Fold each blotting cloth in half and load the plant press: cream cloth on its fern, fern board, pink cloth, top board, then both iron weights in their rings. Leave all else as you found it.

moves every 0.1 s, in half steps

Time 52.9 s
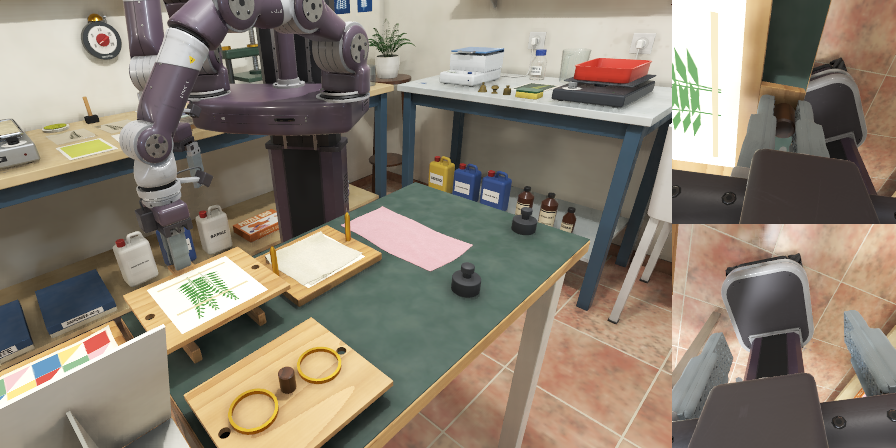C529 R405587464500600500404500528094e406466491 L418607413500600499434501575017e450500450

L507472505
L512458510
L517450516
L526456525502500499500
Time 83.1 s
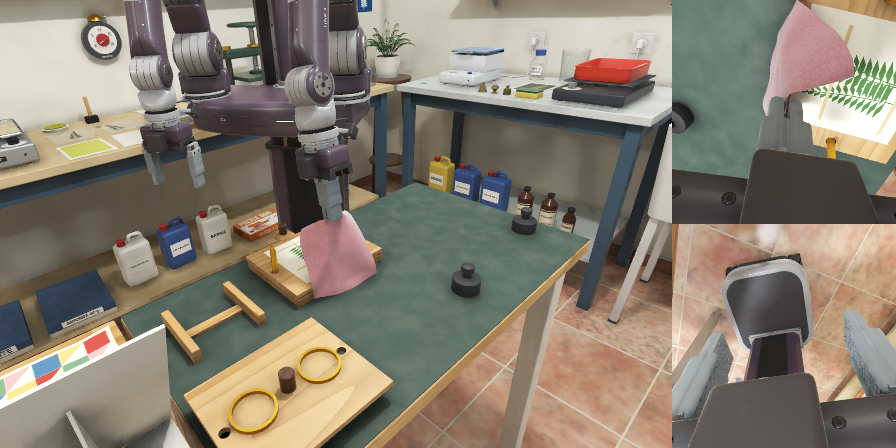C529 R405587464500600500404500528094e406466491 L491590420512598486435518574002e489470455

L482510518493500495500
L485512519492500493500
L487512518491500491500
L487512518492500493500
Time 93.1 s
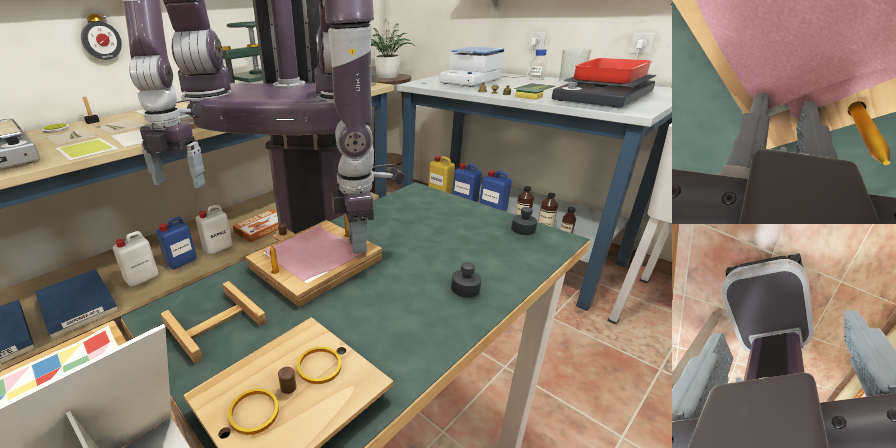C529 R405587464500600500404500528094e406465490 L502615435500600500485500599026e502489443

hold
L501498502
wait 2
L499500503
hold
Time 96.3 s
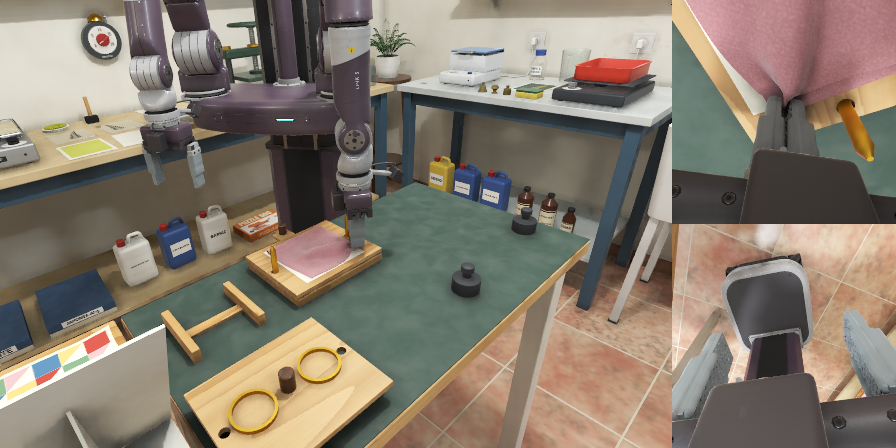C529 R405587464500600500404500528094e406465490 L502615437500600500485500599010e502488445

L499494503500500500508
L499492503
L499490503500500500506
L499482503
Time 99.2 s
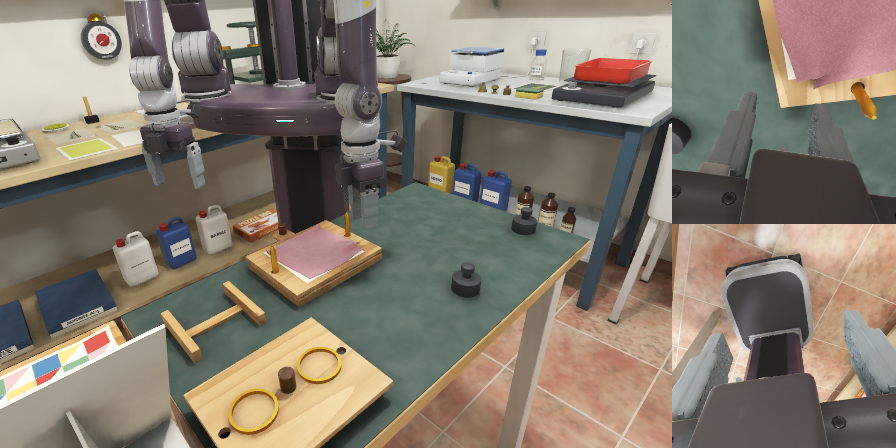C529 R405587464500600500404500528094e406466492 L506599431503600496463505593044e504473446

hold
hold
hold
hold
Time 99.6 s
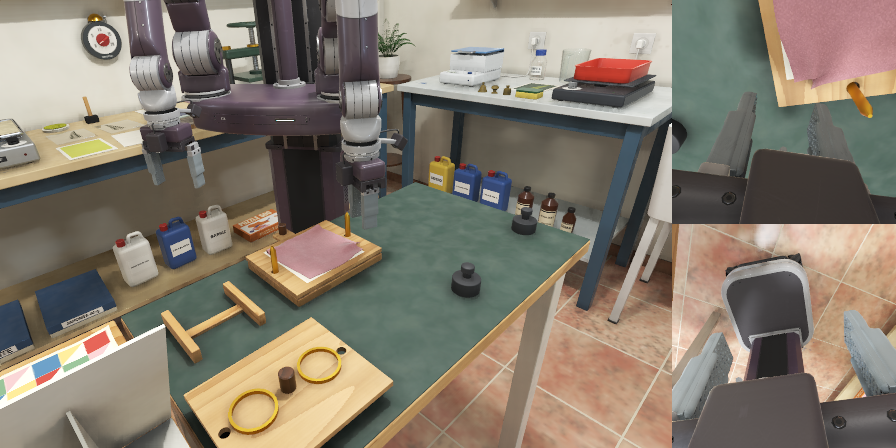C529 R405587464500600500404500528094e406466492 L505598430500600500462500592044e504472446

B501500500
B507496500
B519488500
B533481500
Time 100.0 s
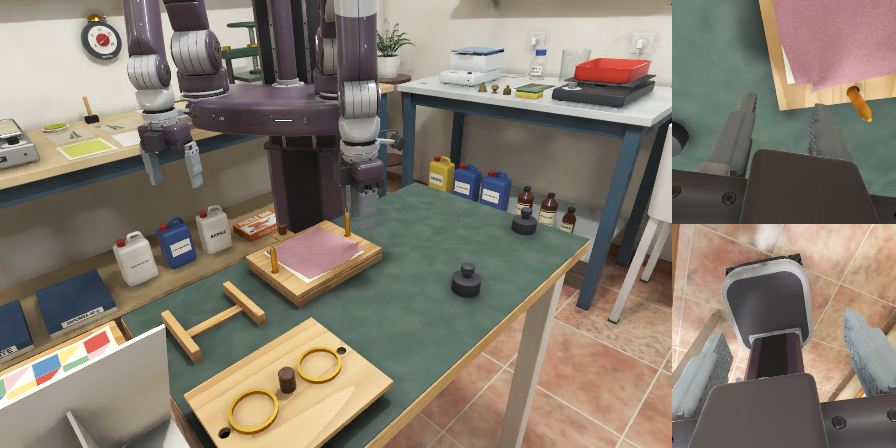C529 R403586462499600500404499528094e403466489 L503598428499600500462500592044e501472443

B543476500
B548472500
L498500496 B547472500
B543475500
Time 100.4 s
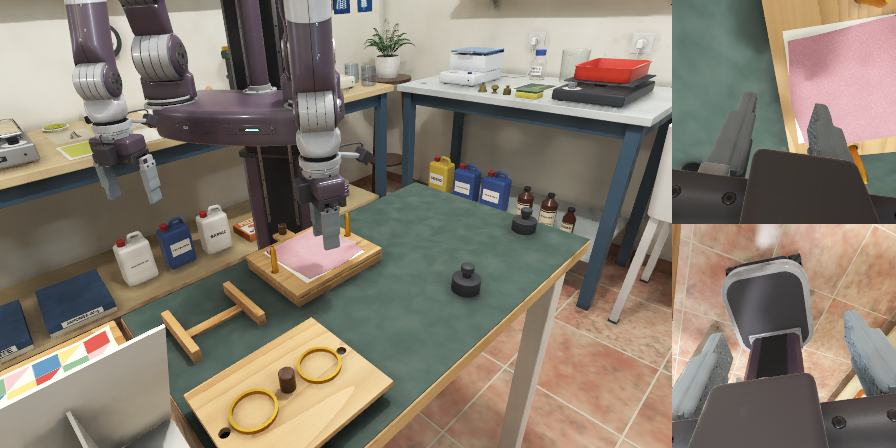C529 R385587445500600501404500528094e387466473 L485598411500600500462500592044e484472428

B535480500
B522487500
B509495500
hold
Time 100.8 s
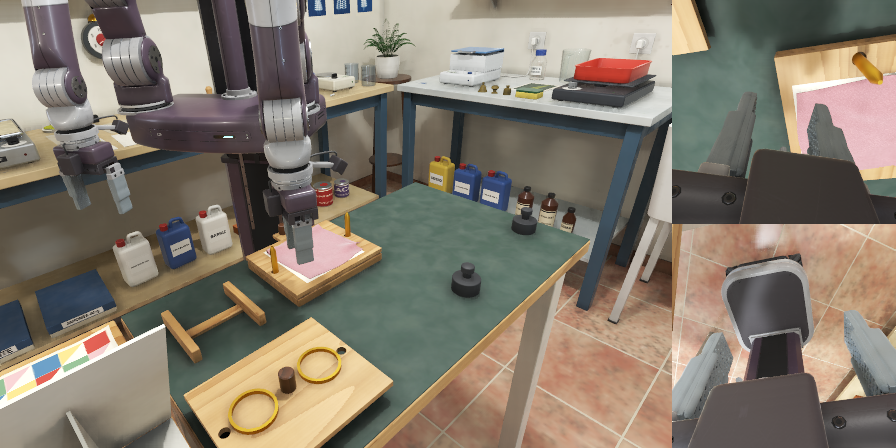C529 R376587437500600500404500528094e378466465 L476598403501600500462500592044e476472420

hold
hold
hold
hold
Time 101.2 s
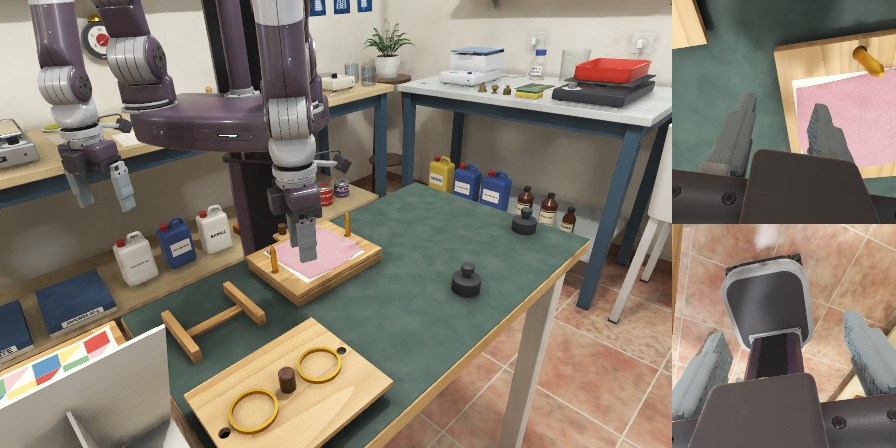C529 R377587437500600500404500528094e378466465 L478598404500600500462500592044e476472420

hold
hold
hold
hold
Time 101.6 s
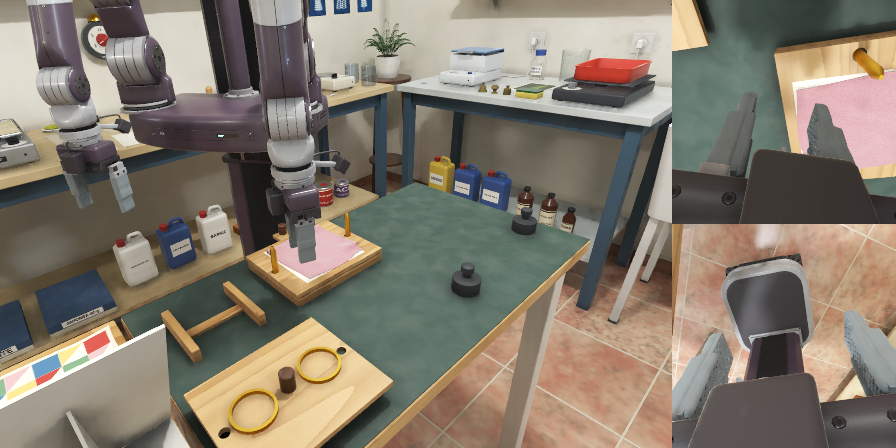C529 R377587437500600500404500528094e378466465 L478598404500600500462500592044e476472420

L498498487500498500500
L500498473500494500500
L500498455500490500500
L499498440500488500500
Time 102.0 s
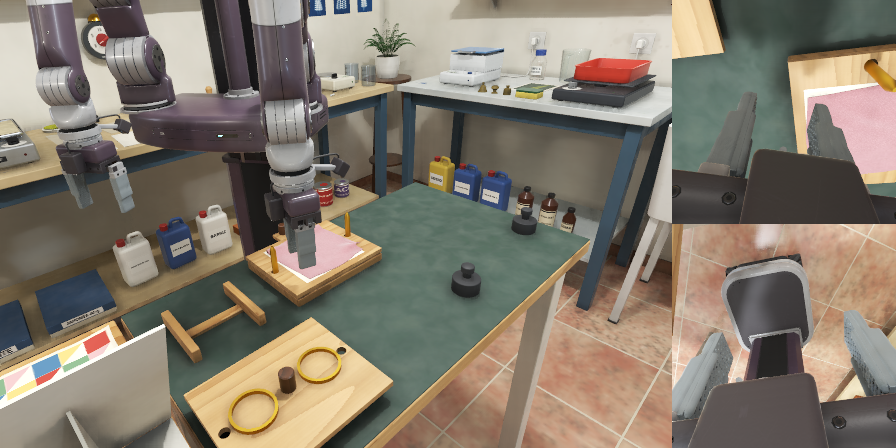C529 R377587437500600500404500528094e378466465 L477598398500600500458500591044e476474419

L497498432500488500500
L496500430500488500500
L496500430497486499500
L496500430497486499500
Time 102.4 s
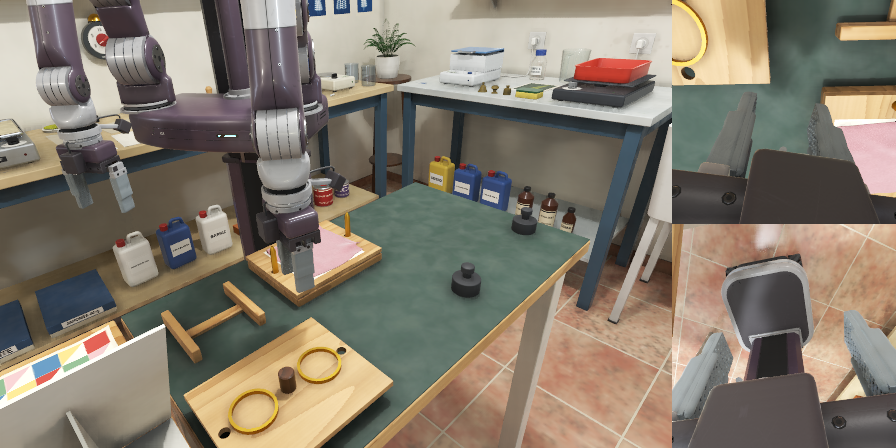C529 R377587437500600500404500528094e378466465 L477598382500600501449500586044e475479414

L496498430498488501500
L496498430498488501505
L496500430497488499500
L496504430497488499497
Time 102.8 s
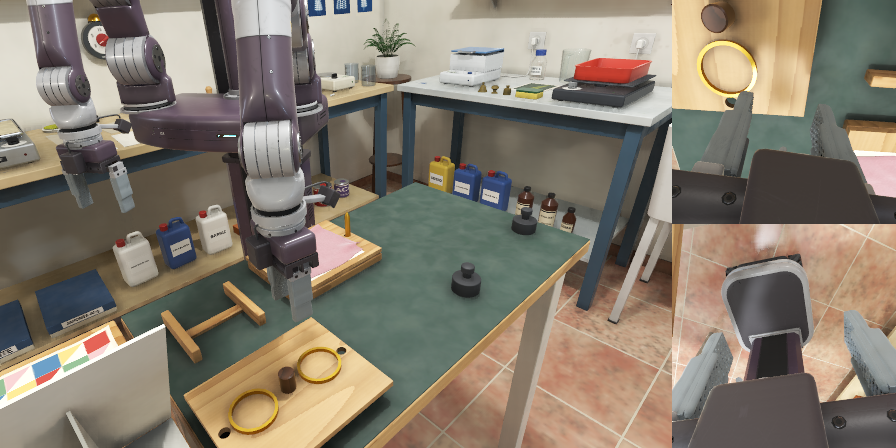C529 R377587437500600500404500528094e378466465 L476598367500600501442500581049e474486410

L497510432498490501500
L498514434498490501500
L498518443498490501500
L495520455497494499500
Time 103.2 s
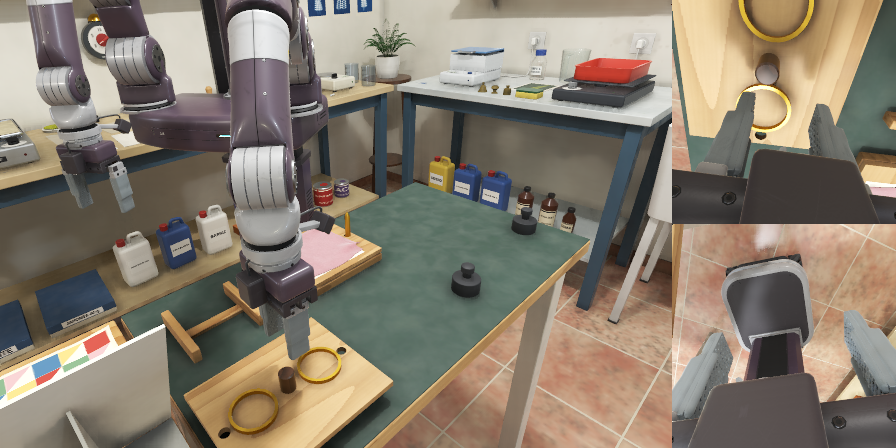C529 R377587437500600500404500528094e378466465 L476601352500600501435499576046e474498404

L494520471497496499500
L496518484
L497510495
hold
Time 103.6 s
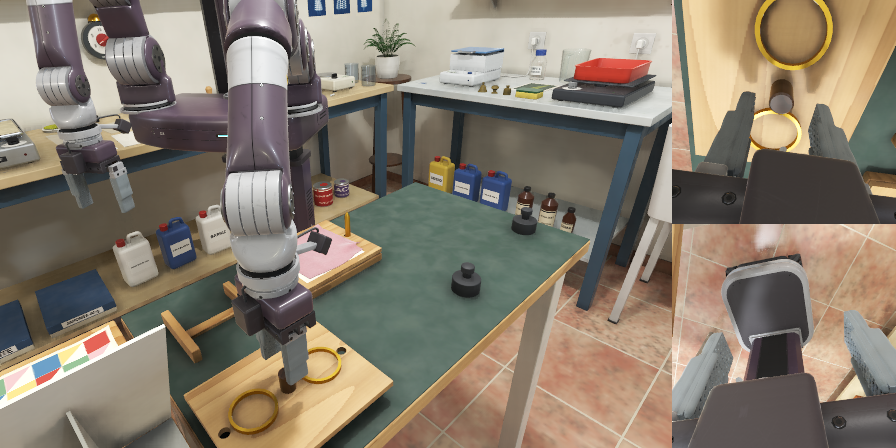C529 R377587437500600500404500528094e378466465 L475605348500600500434500575046e473505402

L498498501
hold
hold
L499504503
L500510504500500500495
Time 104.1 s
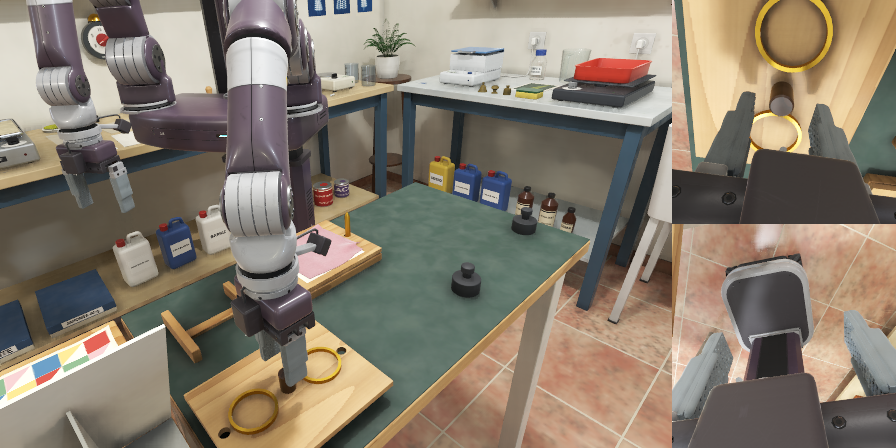C529 R377587437500600500404500528094e378466465 L475606348500600500434500575046e473505402

L499520503
L499528503
L500528504
L500522504500500500497
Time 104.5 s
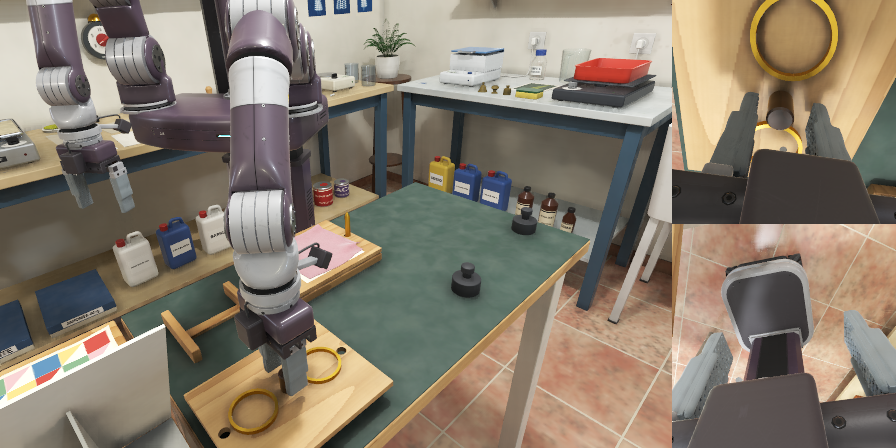C529 R377587437500600500404500528094e378466465 L475612348500600500434500575041e473509401

L500518504
L499512503
hold
hold
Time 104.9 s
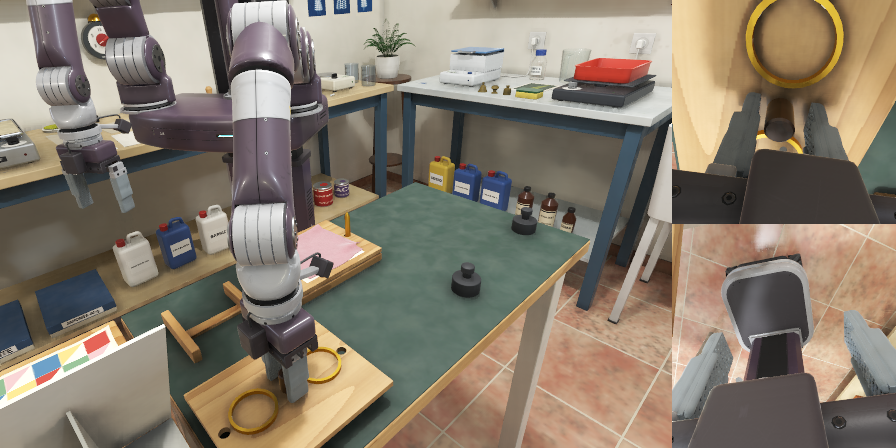C529 R377587437500600500404500528094e378466465 L475615348500600500434500575038e473512401

L501498502500500500489
hold
L499498503
hold
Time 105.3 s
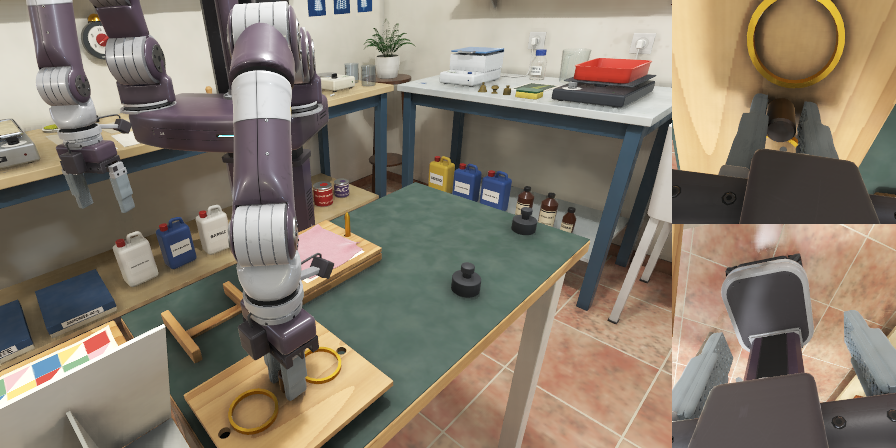C529 R377587437500600500404500528094e378466465 L475615348500600501434500575027e473512401

L499496503499500498490
hold
L499498503500500500493
hold
L499498503500500500490
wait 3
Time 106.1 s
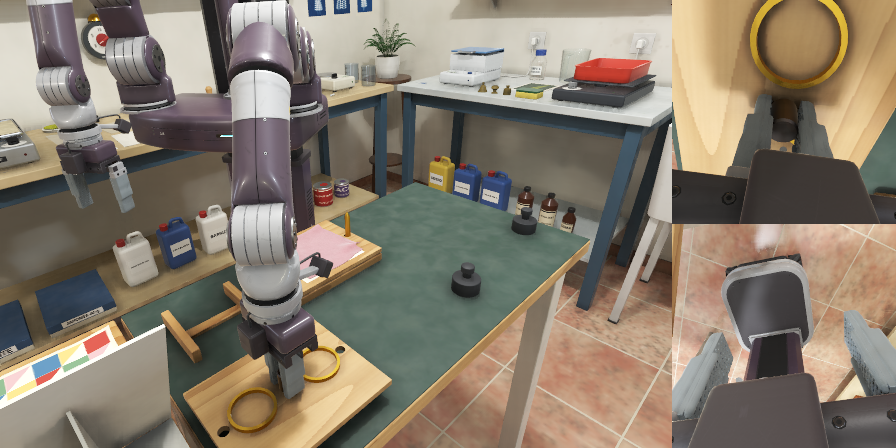C529 R377587437500600500404500528094e378466465 L475615348500600500434500575021e473512401

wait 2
L499486503
L500472504
L500452504498502501500
L499440512
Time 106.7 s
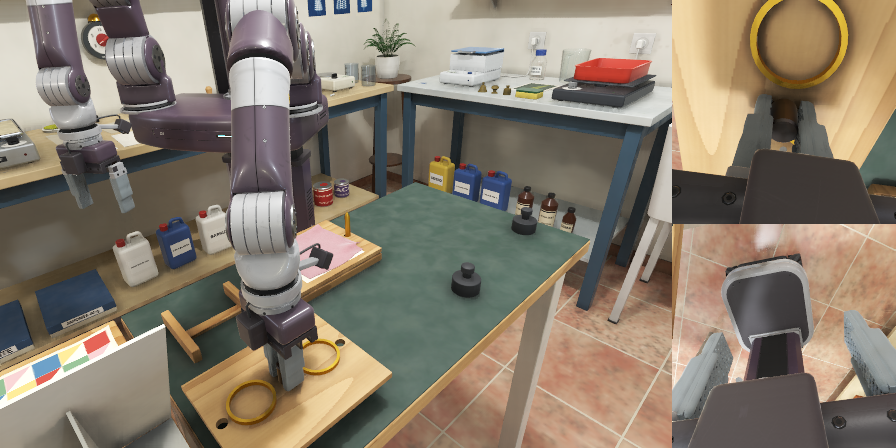C529 R377587437500600500404500528094e378466465 L475610348500600500434500575021e473507402

L499440525
L500448540
L500456549
L500466556
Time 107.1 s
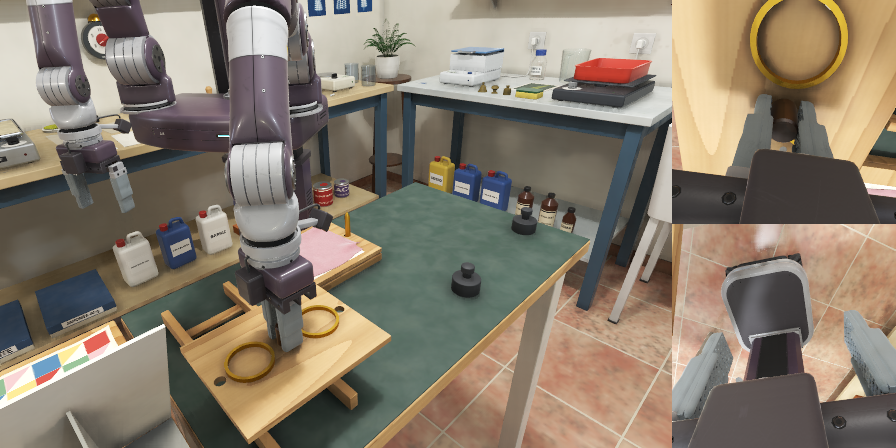C529 R377587437500600500404500528094e378466465 L475599356500600499435501576021e473493406

L501474560
L503480563
L503484563
L503484563
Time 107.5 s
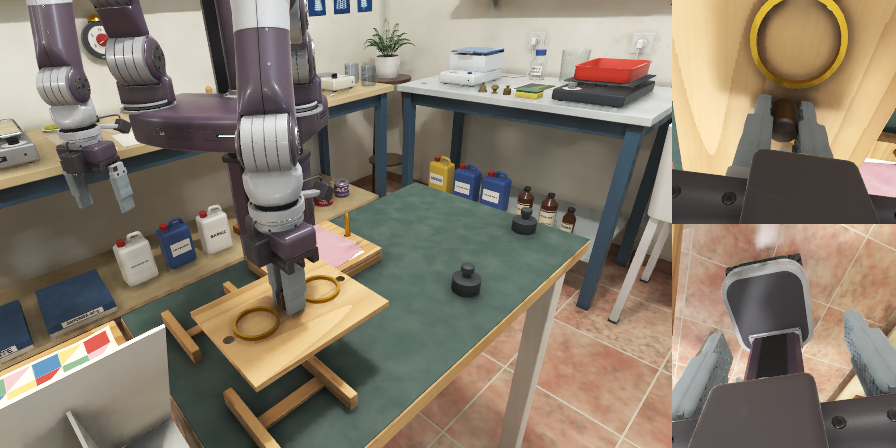C529 R377587437500600500404500528094e378466465 L476595368500600499435501576021e474483412

L502488562
L504490561
L505492563
L504492565
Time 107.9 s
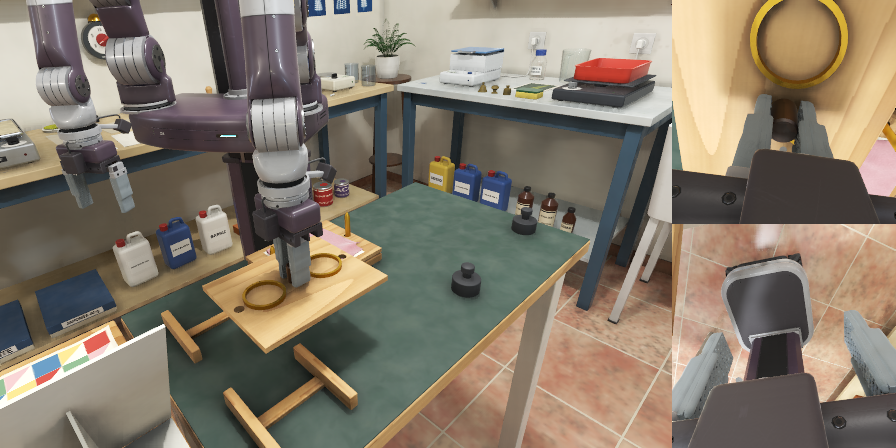C529 R377587437500600500404500528094e378466465 L477594381500600499435500576021e475476417

L502492566
L502494564
L502494564
L502496564
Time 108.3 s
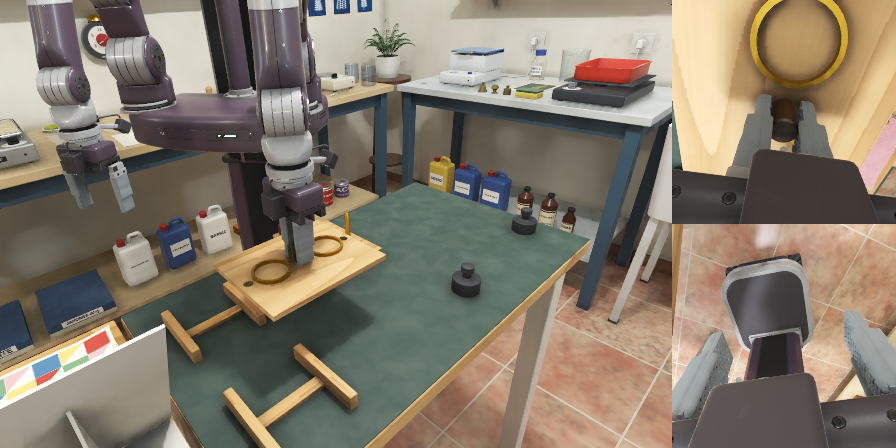C529 R377587437500600500404500528094e378466465 L478593395500600499435500576021e475471421

L503496563
L503496563
L504496565
L504496565
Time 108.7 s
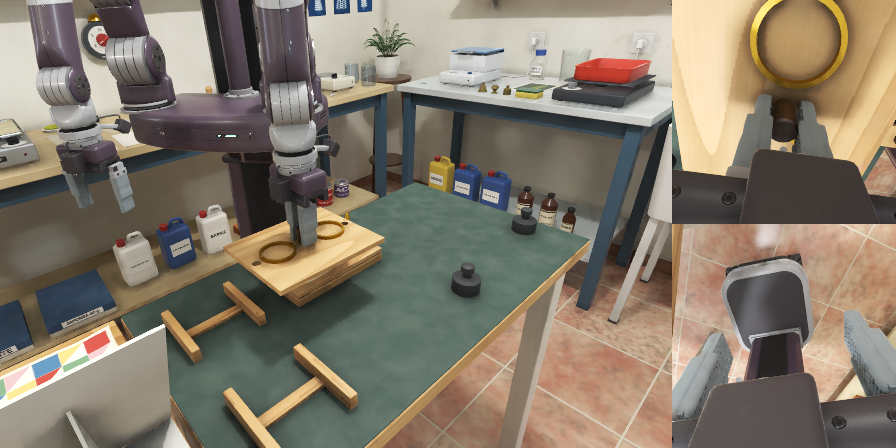C529 R377587437500600500404500528094e378466465 L478593409500600499435500576021e477468425

L502498564
L502498564
L502498564
L502500562
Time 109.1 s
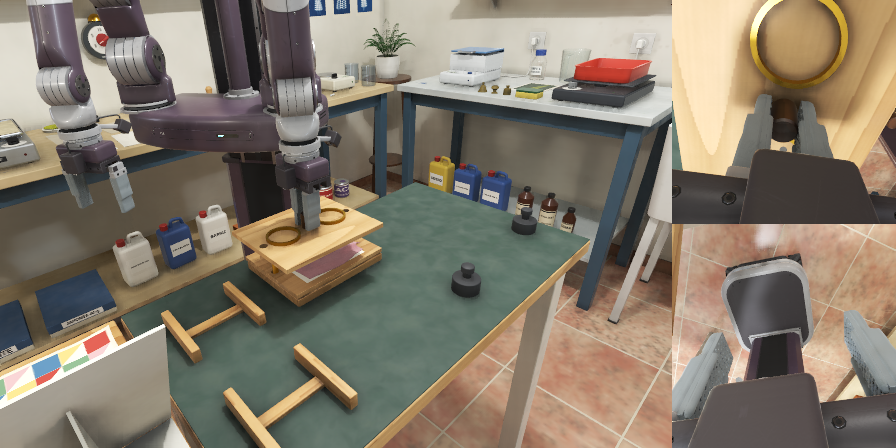C529 R377587437500600500404500528094e378466465 L479593422500600499435500576021e478466427

L503506555
L501512546
L500512536
L499508525
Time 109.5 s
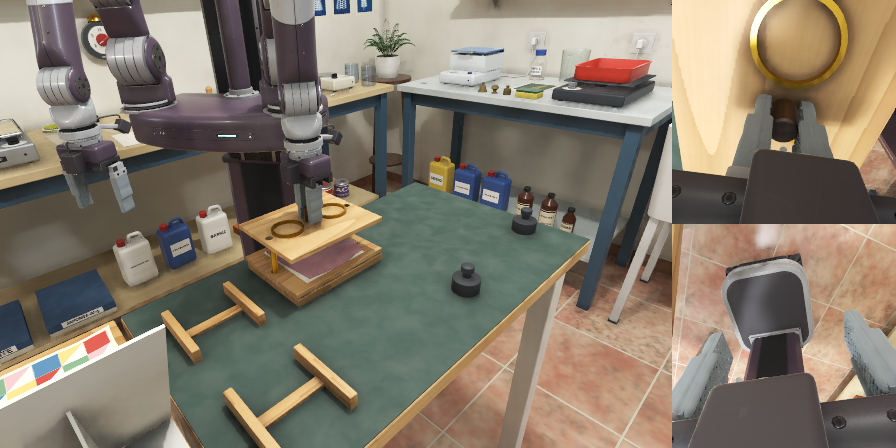C529 R377587437500600500404500528094e378466465 L480596432500600500435500576021e481469427

L500502513
L499498507
hold
hold
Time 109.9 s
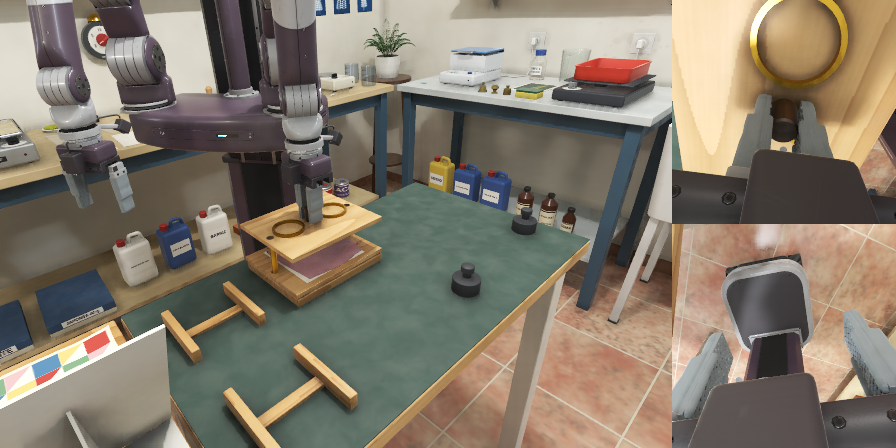C529 R377587437500600500404500528094e378466465 L480596433500600500435500576021e481470426

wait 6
L499496503
hold
hold
hold
L499498503500498500500
L499502503e501504502
L499506503
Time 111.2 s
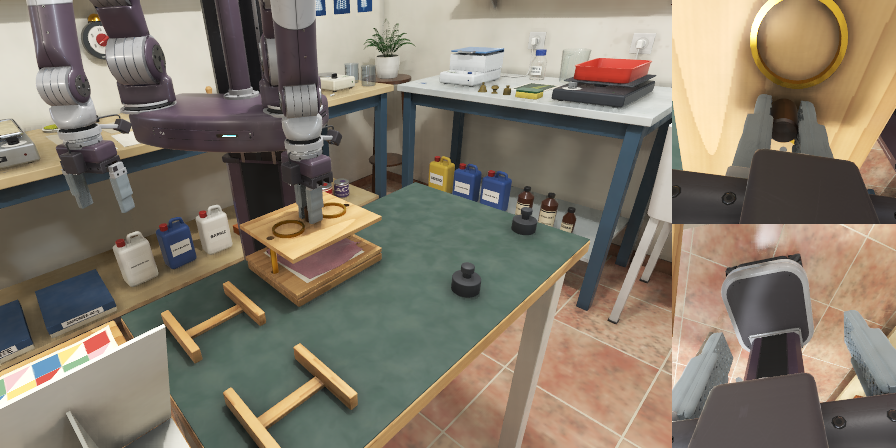C529 R377587437500600500404500528094e378466465 L479597433500600500434500575021e481470426

L499506503
L499506503
L499508503
L499508503
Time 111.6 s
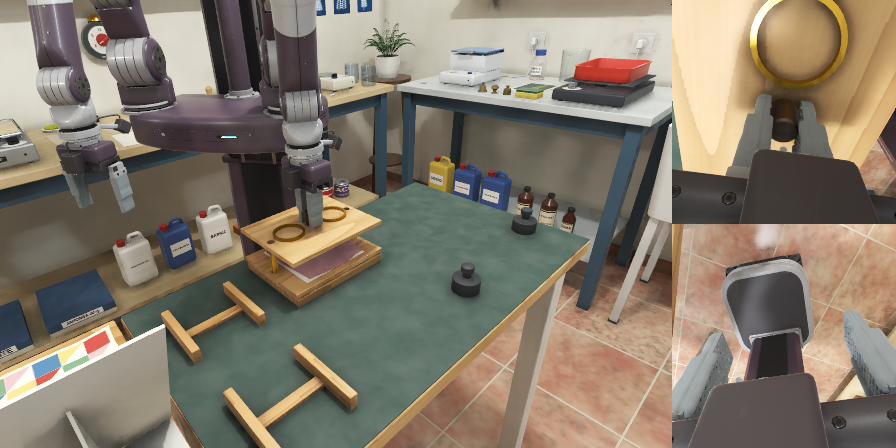C529 R377587437500600500404500528094e378466466 L479599433500600500434500575021e481473424

L501508502
L502508504
L502508504
L501508502
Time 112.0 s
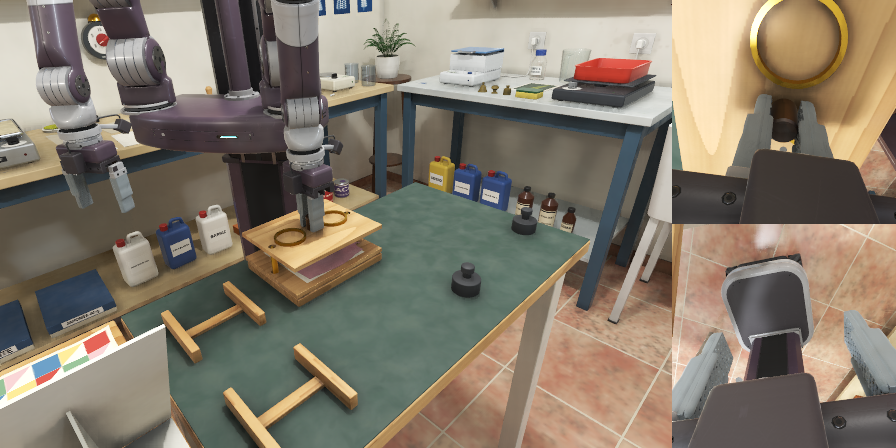C529 R377587437500600500404500528094e378466465 L480602434500600500434500575021e482476422

L499508503
L499508503
L499508503
L499508503
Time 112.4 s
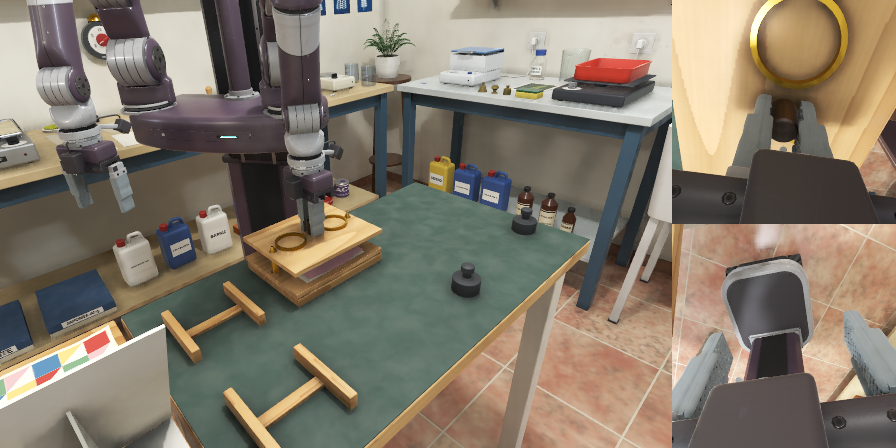C529 R377587437500600500404500528094e378466465 L480604434500600500434500575021e483479420

L501508502
L501508502
L499508503
L499508503
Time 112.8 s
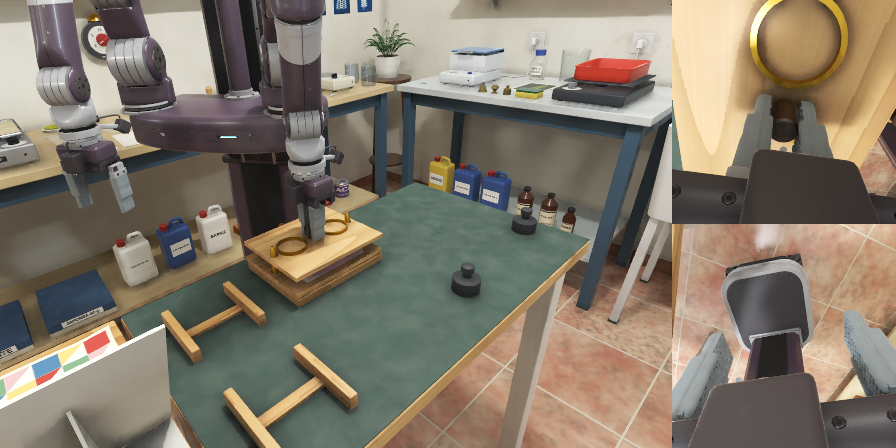C529 R377587437500600500404500528094e378466465 L480607434500600500434500575021e483482418

L499508503
L499508503
L499508503
L500508504
